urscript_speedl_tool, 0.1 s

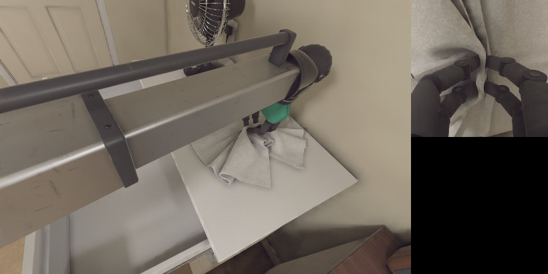R 201 394 406, -11 97 23, -46 -26 85, 2, tips 18 -6 147, 18 13 147, -18 10 147, -18 -8 147. Camera 602, 9 75 66, 99 -12 0

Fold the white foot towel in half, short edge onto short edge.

speedl(in_tool([-0.002, 0.020, -0.077, 0.00, 0.00, 0.00]), a=5)
rq_move(255)
set_thumb([0.000, 0.000, 0.000])
set_index([0.000, 0.000, 0.000])
set_middle([0.000, 0.000, 0.000])
set_ring([0.000, 0.000, 0.000])
